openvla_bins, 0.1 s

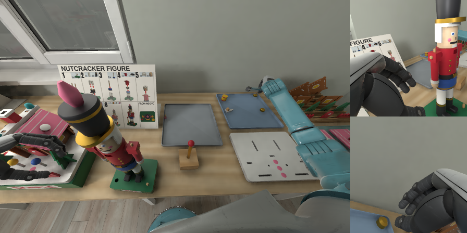R 500 -158 685, 27 27 92, 48 -87 12, 12, tips 15 33 125, 24 60 125, 7 60 125. L -302 113 284, 67 55 51, -38 83 -40, 36, tips 15 -22 124, 24 -72 125, 6 -72 126. Base. Head -16 48. Camera 490, 0 -67 -74

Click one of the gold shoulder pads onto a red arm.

128 129 129 128 128 128 33 128 128 128 128 128 128 128 128 128 128 128 129 128 128 128 95 128 128 128 128 128 128 128 128 128 128 128 128 128 128
